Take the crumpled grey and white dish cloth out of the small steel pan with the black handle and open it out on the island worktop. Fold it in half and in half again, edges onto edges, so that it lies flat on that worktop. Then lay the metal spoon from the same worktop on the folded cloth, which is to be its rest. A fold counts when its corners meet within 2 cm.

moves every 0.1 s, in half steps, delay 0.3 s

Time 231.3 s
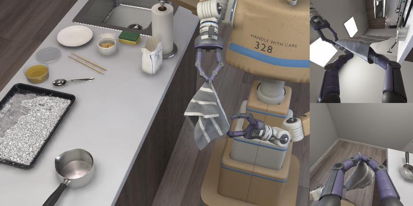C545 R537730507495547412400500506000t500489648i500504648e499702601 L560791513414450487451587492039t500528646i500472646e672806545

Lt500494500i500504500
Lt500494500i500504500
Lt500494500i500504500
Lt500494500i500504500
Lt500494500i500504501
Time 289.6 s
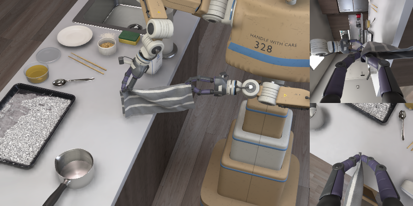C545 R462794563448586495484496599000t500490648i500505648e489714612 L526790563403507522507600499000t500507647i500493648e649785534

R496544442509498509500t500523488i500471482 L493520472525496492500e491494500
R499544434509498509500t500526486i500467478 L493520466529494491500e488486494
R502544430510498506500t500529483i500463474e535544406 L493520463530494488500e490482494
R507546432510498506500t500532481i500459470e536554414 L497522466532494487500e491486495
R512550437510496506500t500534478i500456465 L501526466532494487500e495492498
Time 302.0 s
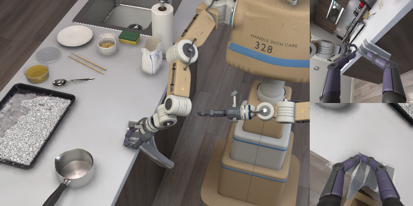C545 R465828524435575511483471594000t500491648i500505648e519749561 L541806539404520517527575560028t500522646i500478647e662786526

L548488499e544490486
L531492501e527494492
L516494501e513498496
Le504498498
hold
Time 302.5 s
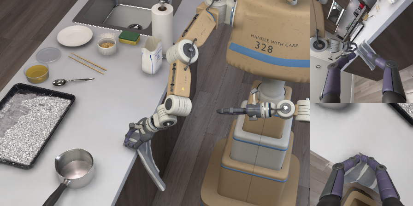C545 R465828524435575511483471594000t500491648i500505648e519749561 L557803538404520518527575560028t500522646i500478647e681786521

hold
hold
hold
hold
hold
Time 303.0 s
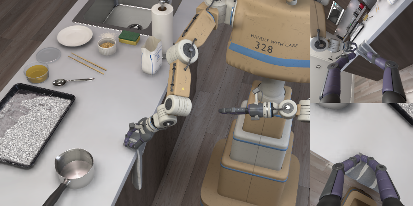C545 R465828524435575511483471594000t500491648i500505648e519749561 L558802538404520518527575560028t500522646i500478647e682786521

hold
hold
hold
hold
hold
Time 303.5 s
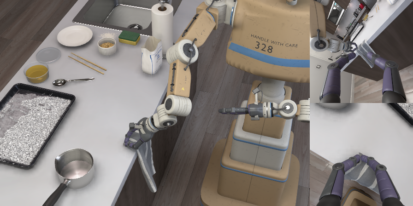C545 R465828524435575511483471594000t500491648i500505648e519749561 L558802538404520518527575560028t500522646i500478647e682786521

hold
hold
hold
hold
hold
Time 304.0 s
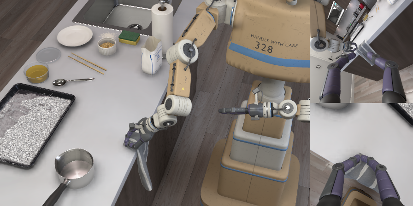C545 R465828524435575511483471594000t500491648i500505648e519749561 L558802538404520518527575560028t500522646i500478647e682786521

hold
hold
hold
hold
hold
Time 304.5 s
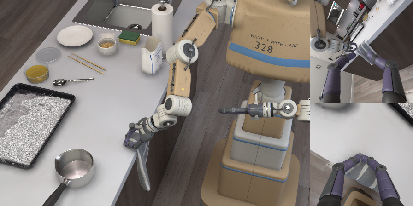C545 R465828524435575511483471594000t500491648i500505648e519749561 L558802538404520518527575560028t500522646i500478647e682786521

hold
hold
hold
hold
hold
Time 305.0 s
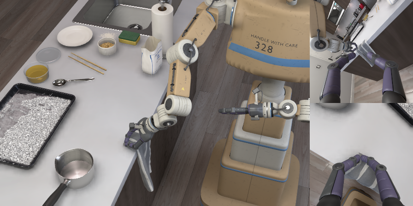C545 R465828524435575511483471594000t500491648i500505648e519749561 L558802538404520518527575560028t500522646i500478647e682786521

hold
hold
hold
hold
hold
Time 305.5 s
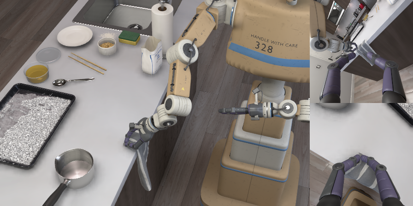C545 R465828524435575511483471594000t500491648i500505648e519749561 L558802538404520518527575560028t500522646i500478647e682786521

hold
hold
hold
hold
hold
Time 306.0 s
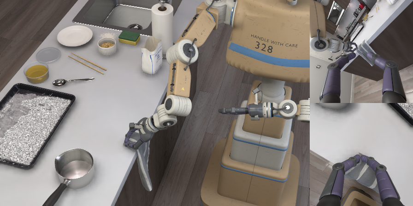C545 R465828524435575511483471594000t500491648i500505648e519749561 L558802538404520518527575560028t500522646i500478647e682786521

R496500506
R489500510500498500500
R475502517499498503500
R462502523497496504500 L501498502
R451502528498496505500e462506527
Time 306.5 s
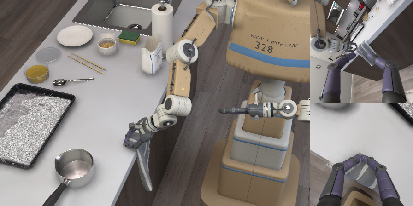C545 R465828524435575511482471594000t500491648i500505648e518749561 L558802538404520518527575560028t500522646i500478647e682786521

R443502529498496505500
R440502533498496505500
R440502533498494505500e459504535
R439502534498494505500e457508540
R440502533498494505500e460512541
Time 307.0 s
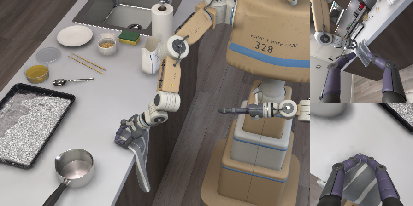C545 R454828528432573507480472594000t500491648i500505648e511749566 L558802538404520518527575560028t500522646i500478647e682786521

R439502536498494505500e461512543
R439502536498494505500e466510541
R438502537498494505500
R439502536498496505500
R439502536498494505500
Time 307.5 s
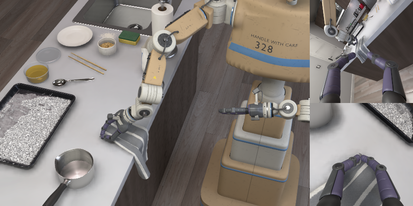C545 R438828535428569502476473593000t500491648i500505648e498750578 L558802538404520518527575560028t500522646i500478647e682786521

R441502535497494504500e476512538
R438502537497494504500
R439502538498494505500
R439502536498494505500
R443502534498494505500e488516530
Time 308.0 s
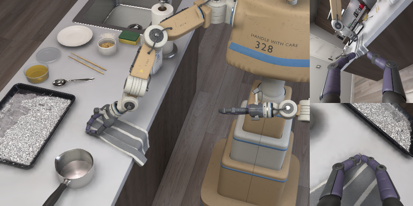C545 R422829543425566497473474593000t500491648i500505648e492751588 L558802538404520518527575560028t500522646i500478647e682786521

R447502532498494505500
R455502531498496505500
R467500523499496503500
R477500518
hold
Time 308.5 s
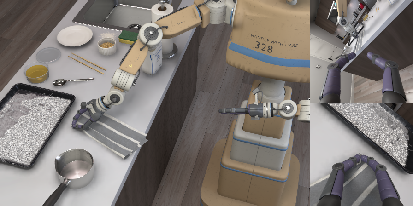C545 R408829549422562492470474592000t500491648i500505648e489753594 L558802538404520518527575560028t500522646i500478647e682786521

hold
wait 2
R503500505500500500500t500530481i500460469
R503498505t500501497i500491493
R503496505t500466501i500536502
R504492503t500458500i500552500
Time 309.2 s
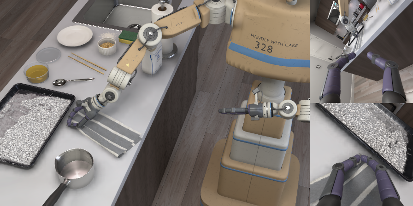C545 R405829551422562491469474592000t500490648i500505648e488754595 L558802538404520518527575560028t500522646i500478647e682786521

R508482498t500454500i500556498
R513476494t500454494i500532496
R511466495t500462492i500520496
R515454495499496498500t500481494i500504499
R530448492496490497500t500506502i500499500
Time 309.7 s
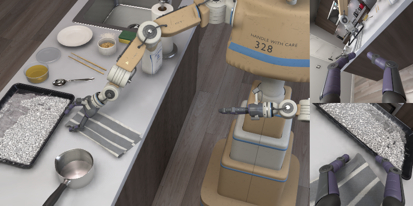C545 R405826551422562491469474592096t500444647i500556647e488752596 L558802538404520518527575560028t500522646i500478647e682786521

R546450489494484496500t500515505i500497501
R557456486491476495500t500513504i500497501
R565466482488472494500
R564480480488472494500
R561492480490472494500t500501500
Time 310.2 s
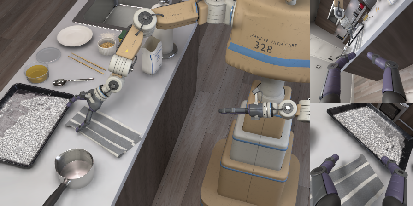C545 R414815548425563480459478588104t500439645i500559646e483742608 L558802538404520518527575560028t500522646i500478647e682786521

R559502479491474495500
R557508479491474495500
R557512479490474494500
R557512479490474494500
R555510480488474494500
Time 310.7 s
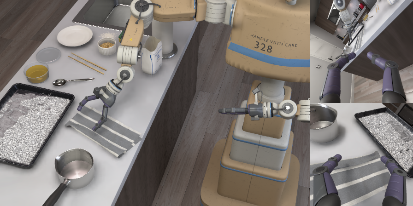C545 R427814542434564461440487579100t500441646i500558647e482742619 L558802538404520518527575560028t500522646i500478647e682786521

R553510481488474494500
R556512482490474494500
R551510482491476495500
R534506488494484496500
R513500496497492499500
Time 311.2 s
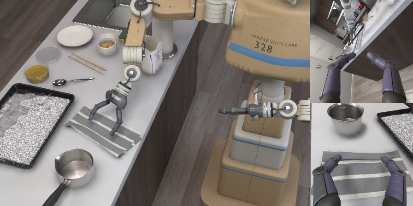C545 R441818536448563441423497564100t500441646i500558647e482744627 L558802538404520518527575560028t500522646i500478647e682786521

R504496500
hold
hold
R501504502
R501514502
R503528501
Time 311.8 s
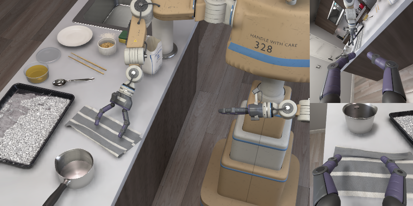C545 R447819534456562435417500556100t500441646i500558647e482745628 L558802538404520518527575560028t500522646i500478647e682786521

R504536500
R503536501
R503530501
R503516501
R505506497500502500500
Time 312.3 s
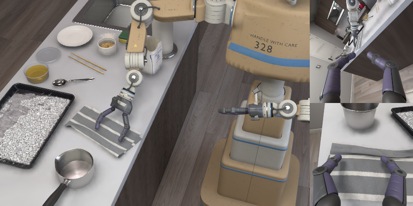C545 R447826533456562435417500556100t500441646i500558647e482747625 L558802538404520518527575560028t500522646i500478647e682786521

R503498492500506500500
R506496488500508500500
R505498487500508500500
R505496487498508501500
R504496489500506500500
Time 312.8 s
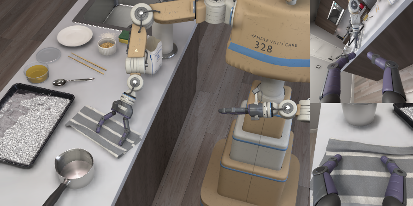C545 R447830532454562436419500558100t500441646i500558647e482749622 L558802538404520518527575560028t500522646i500478647e682786521

R504498494500504500500
hold
hold
hold
R503494501
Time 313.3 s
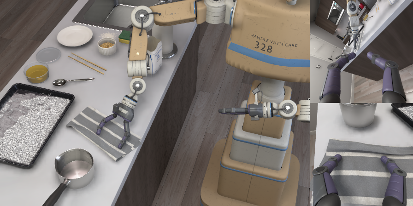C545 R447830529451561438422500563101t500441646i500558647e482749617 L558802538404520518527575560028t500522646i500478647e682786521

R503492501
R502492499500502500500
R502494495
R501494493500504500500
R498494492500506500500
R496494491500508500500
R497496490501508502500
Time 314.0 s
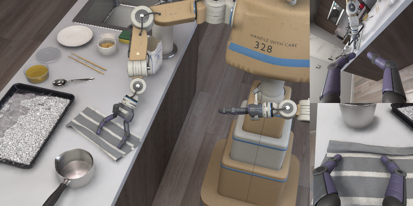C545 R447829529450562439423500563100t500441646i500558647e482749617 L558802538404520518527575560028t500522646i500478647e682786521

R500496491500506500500
R500496496500504500500
R501496497
hold
hold
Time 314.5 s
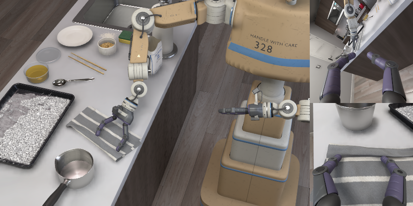C545 R446829526447562442426500568100t500441646i500558647e483749612 L558802538404520518527575560028t500522646i500478647e682786521

hold
R509496509500506500500
R513496514500508500500
R516496515498508501500
R515498513498506501500
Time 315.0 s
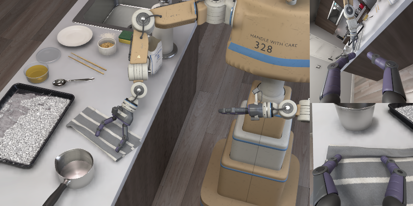C545 R446829526446562443427500568100t500441646i500558647e483749612 L558802538404520518527575560028t500522646i500478647e682786521

R511500508
R504500505
R503500505501498502500
R503498510501496502500
R503498521502492499500
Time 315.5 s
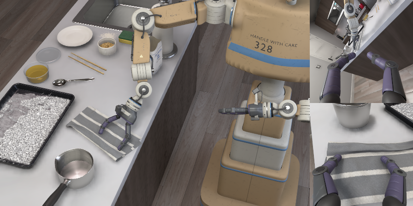C545 R448830529443561445431501572100t500441646i500558647e483749613 L558802538404520518527575560028t500522646i500478647e682786521

R505496529500488500500
R507496537500486500500
R506498539500484500500
R505498542500482500500
R506496541500480500500t500501501
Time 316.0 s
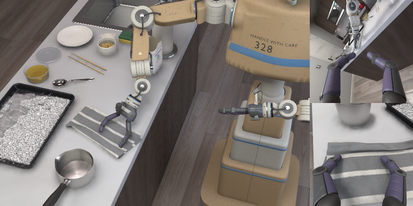C545 R449830534447561441425500567100t500441646i500558647e482749620 L558802538404520518527575560028t500522646i500478647e682786521

R506496541500482500500
R507498537500484500500
R504498527500488500500
R504498518500492500500
R503498510
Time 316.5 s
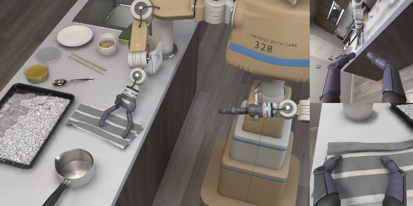C545 R450830543456562435417500556100t500442646i500558647e482748631 L558802538404520518527575560028t500522646i500478647e682786521

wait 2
Rt500500499
R503496501
R503484501499504498500i500501500
R505472502501510497500
R511462499500520496500
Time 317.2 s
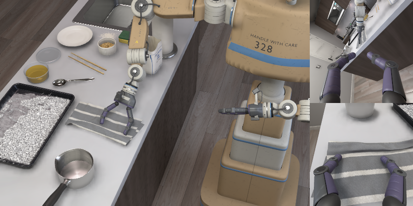C545 R450830546459562432414500552100t500442646i500558647e483748636 L558802538404520518527575560028t500522646i500478647e682786521

R517460498501528493500
R521468499501532488500
R523478498501536488500
R523484498502538490500
R524486500502540490500
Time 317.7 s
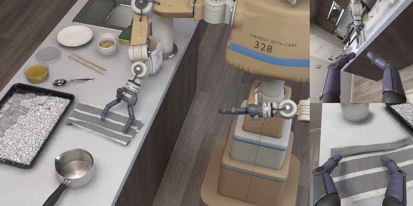C545 R452823546452564439423504564100t500442646i500558647e483747637 L558802538404520518527575560028t500522646i500478647e682786521

R524486500503538488500
R526484499503540488500
R524484500503540488500
R523484498502540490500
R523486498504540489500
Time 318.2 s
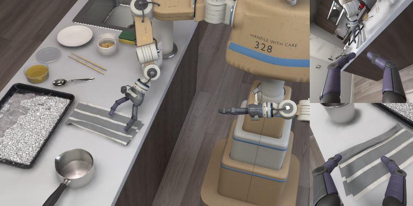C545 R457820546443570457448510585101t500442646i500558647e482744622 L558802538404520518527575560028t500522646i500478647e682786521

R525488497504540489500
R525494497503540488500e527476412
R524500495503540488500e532470418
R522500494503540488500e535470421
R523504491504538489500e539474428
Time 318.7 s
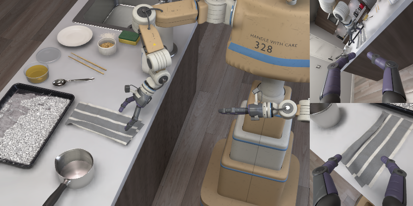C545 R462818545439576476478512597101t500442646i500559647e484741604 L558802538404520518527575560028t500522646i500478647e682786521

R523504491501538488500e540476434
R523504491501538488500e543478437
R521502492501538488500e543484442
R521504492501538488500e539500448
R521504492501538488500e536510454
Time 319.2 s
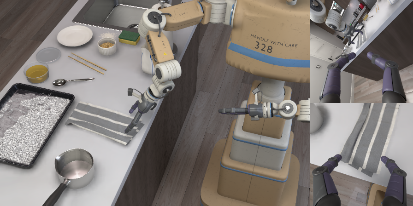C545 R468819544444583500516511598101t500442646i500559647e495733584 L558802538404520518527575560028t500522646i500478647e682786521

R519506493501538488500e537514456
R517508494501536488500e539512457
R513512496502534490500
R510510497501526493500
R506508499500516496500
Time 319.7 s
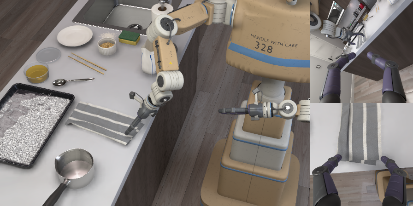C545 R473822542456588519549506587101t500442646i500559647e504733573 L558802538404520518527575560028t500522646i500478647e682786521

hold
R502500504500502500500
hold
R504496503
hold
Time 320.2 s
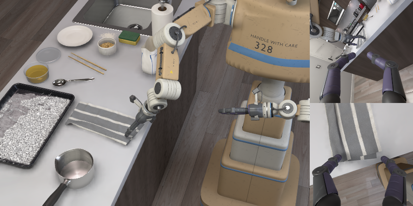C545 R474824541464590526563503577101t500442646i500559647e508737569 L558802538404520518527575560028t500522646i500478647e682786521

hold
hold
R503496505
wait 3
R502496504502500499500t500512501i500489500
R502498504
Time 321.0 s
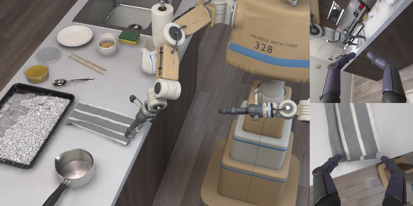C545 R474824541464590526563503577101t500442646i500559647e507737569 L558802538404520518527575560028t500522646i500478647e682786521

R502500504t500510500i500489500
R504500503i500490500
R504502503t500503500i500495500
R504502503t500504500i500495500
R504502503t500499500i500493499
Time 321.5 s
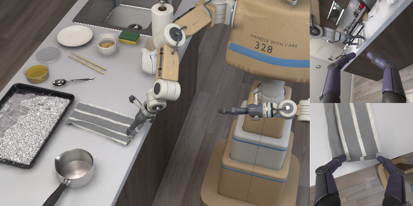C545 R474825541465590527563502577077t500454646i500547647e508737569 L558802538404520518527575560028t500522646i500478647e682786521

R504502503t500511499i500476496
R504504503t500505500i500494500
R504504503t500501500i500506501
R504504503
R504504503
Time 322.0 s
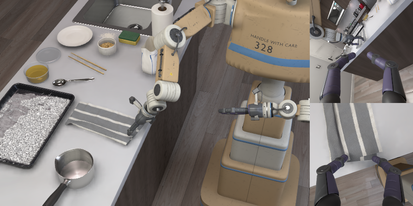C545 R474826541465590527563502577053t500461646i500530645e508738568 L558802538404520518527575560028t500522646i500478647e682786521

R502504504
R502504504
R504502503
R504502503
hold
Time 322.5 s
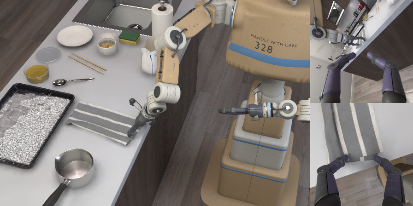C545 R474829541465590527563502577065t500459646i500540647e508740568 L558802538404520518527575560028t500522646i500478647e682786521

hold
R503500501500498500500t500495500i500506500
R502500499500496500500i500507500
R503500496498494501500i500508500
R503500496i500508500
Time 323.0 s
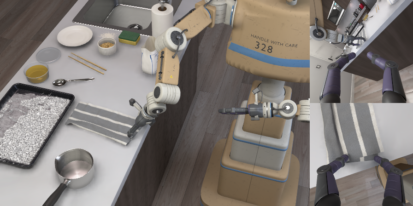C545 R474829541465590527563501578066t500458646i500540646e509740567 L558802538404520518527575560028t500522646i500478647e682786521

R502500499497498499500i500507501
Ri500506501
R504500503500500500500
hold
R504500505
